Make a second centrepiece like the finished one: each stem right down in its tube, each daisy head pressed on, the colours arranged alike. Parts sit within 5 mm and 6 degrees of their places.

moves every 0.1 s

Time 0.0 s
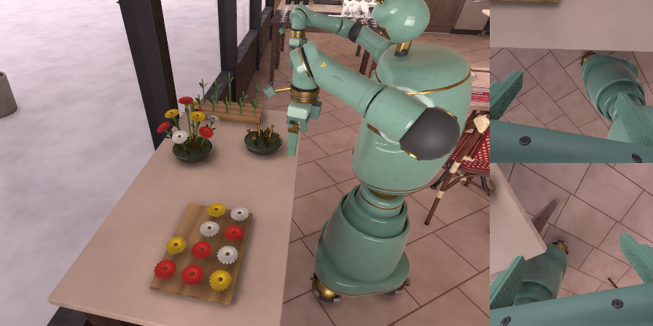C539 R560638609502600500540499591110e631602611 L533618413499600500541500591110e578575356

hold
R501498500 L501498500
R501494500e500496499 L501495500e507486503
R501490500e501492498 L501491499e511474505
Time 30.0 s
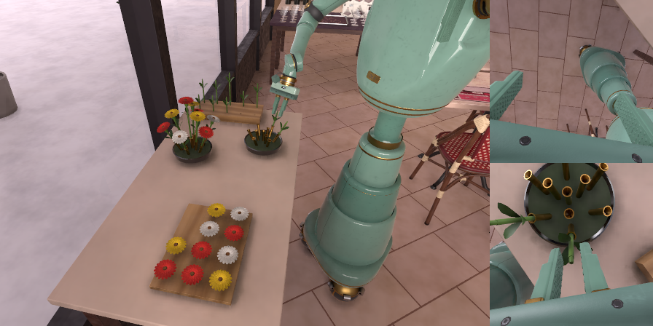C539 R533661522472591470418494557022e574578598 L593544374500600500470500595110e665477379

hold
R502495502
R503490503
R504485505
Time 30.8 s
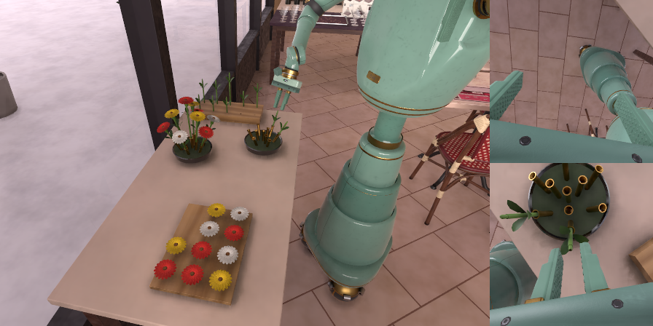C539 R535654525472591470418494557022e575573602 L593544374499600500470500595110e665477379

R500500499
R500498501
R500492509501500499500
R498487520502500498500
R490487535506500495500
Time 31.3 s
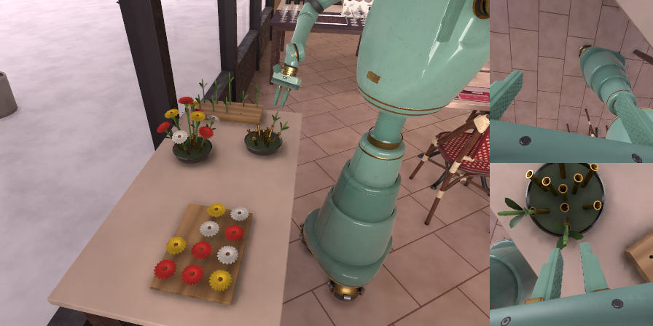C539 R535651528473592471418494557022e575569604 L593544374499600500470500595110e665477379

R482490547509500492500
R478491552511500490500
R478490554511500490500
R477490556511500490500
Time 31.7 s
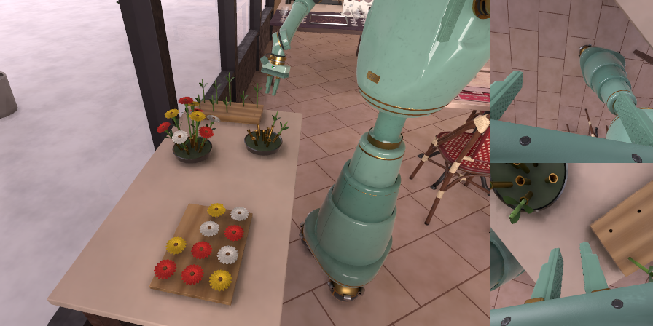C539 R527647548485598485418496557022e573559608 L593544374499600500470500595110e665477379

R476491558511500490500
R477493555511500491500
R480495550510500492500
R486502536506500495500
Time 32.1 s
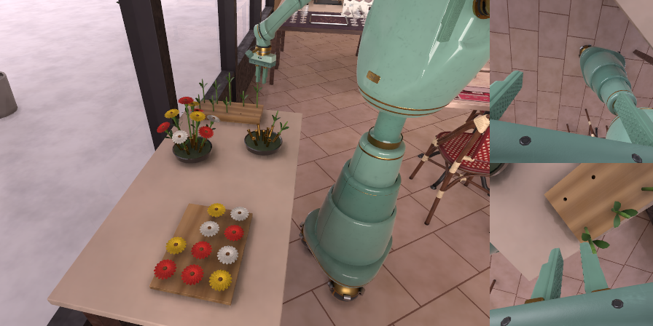C539 R517644571498600499417499556022e571556608 L593544374499600500470500595110e665477379

R492508521503500498500
R497507509
R499503503
hold
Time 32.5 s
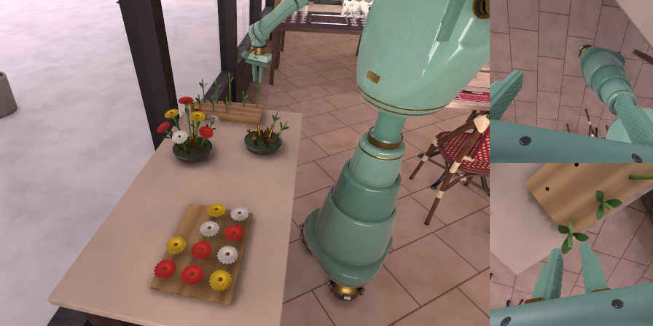C539 R515647577500600501417499556022e570557607 L593544374499600500470500595110e665477379

hold
R501507499
R501513499500500500494
R501517498
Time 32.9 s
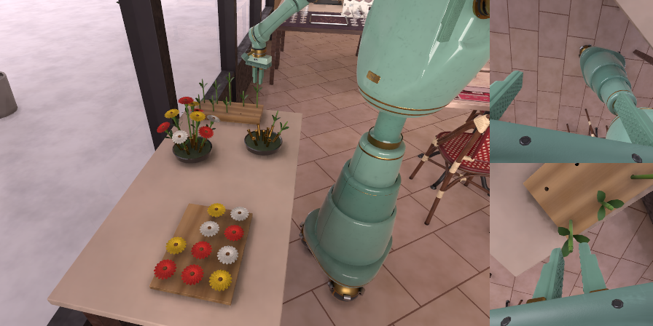C539 R515650577500600502417499556016e570559606 L593544374499600500470500595110e665477379

R501516498
R501510499
hold
hold
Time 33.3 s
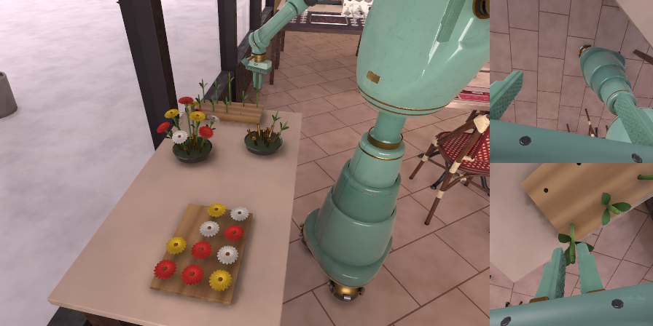C539 R515654576500600502417499556016e569562605 L593544374499600500470500595110e665477379

R500499500500500500484
hold
hold
hold
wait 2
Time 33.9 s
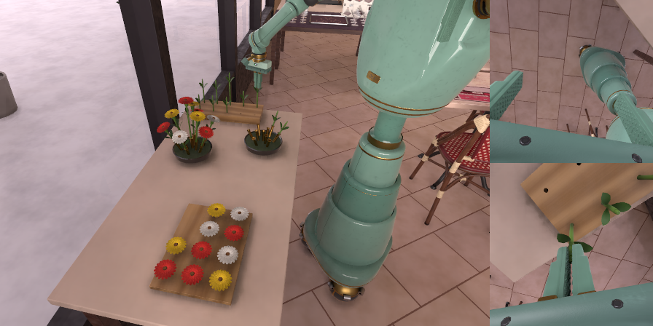C539 R515654576500600502417499556005e569562605 L593544374499600500470500595110e665477379

R500495500
R500489500
R500480500
R500475499
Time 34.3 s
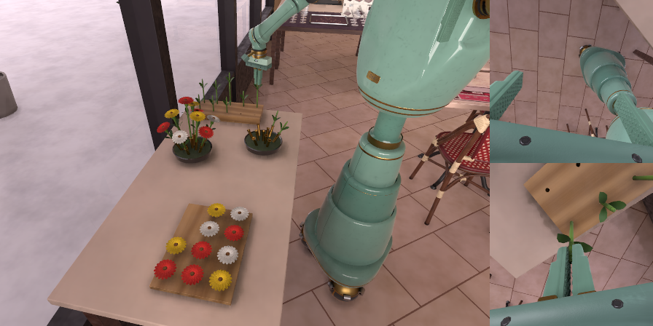C539 R515648576500600502417499556005e570559606 L593544374500600500470500595110e665477379

R502473490499502500500
R506477478498504501500
R509483466497506502500
R511489456495508502500
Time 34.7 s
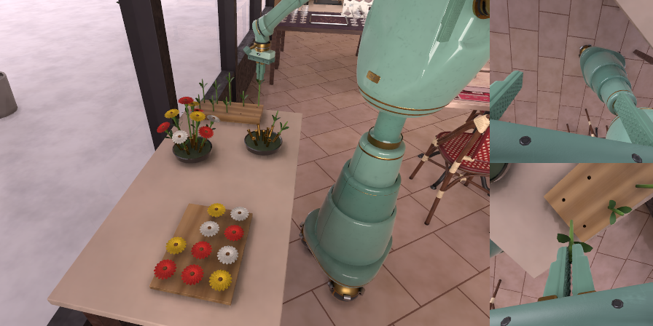C539 R518640566497600499421499561005e571555608 L593544374500600500470500595110e665477379

R513492451494509502500
R515492450494509503500
R515490449495509503500
R514489449495509503500
